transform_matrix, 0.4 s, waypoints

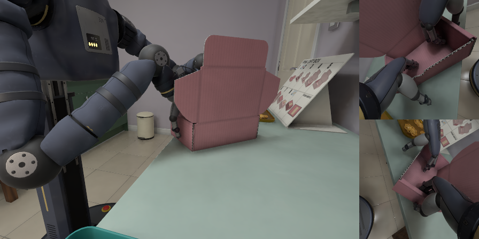R 395 -22 827, -5 -4 -100, 77 63 -7, 21, tips 15 29 122, 21 65 124, 4 65 124, -12 66 120, -27 67 109. L 458 121 824, -7 11 -99, -64 76 13, 96, tips 15 12 123, 21 -106 124, 4 -107 125, -12 -107 121, -28 -105 102. Base. Camera 496 -507 1011, -22 94 -27, 97 24 1
right matrix: -0.633 0.773 -0.052 0.395 0.774 0.631 -0.044 -0.022 -0.002 -0.068 -0.998 0.827; gripper: 0.021; thumb: 0.015 0.029 0.122; index: 0.021 0.065 0.124; middle: 0.004 0.065 0.124; ring: -0.012 0.066 0.120; little: -0.027 0.067 0.109
left matrix: -0.766 -0.638 -0.071 0.458 -0.642 0.759 0.109 0.121 -0.015 0.129 -0.992 0.824; gripper: 0.096; thumb: 0.015 0.012 0.123; index: 0.021 -0.106 0.124; middle: 0.004 -0.107 0.125; ring: -0.012 -0.107 0.121; little: -0.028 -0.105 0.102
base: 0.000 0.000 0.000

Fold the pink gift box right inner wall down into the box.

right matrix: -0.633 0.773 -0.052 0.396 0.774 0.631 -0.044 -0.022 -0.001 -0.068 -0.998 0.826; gripper: 0.024; thumb: 0.015 0.024 0.124; index: 0.021 0.064 0.125; middle: 0.004 0.063 0.125; ring: -0.012 0.064 0.121; little: -0.027 0.062 0.109
left matrix: -0.771 -0.628 -0.106 0.454 -0.637 0.759 0.132 0.122 -0.002 0.169 -0.986 0.815; middle: 0.006 -0.105 0.126; little: -0.028 -0.104 0.103
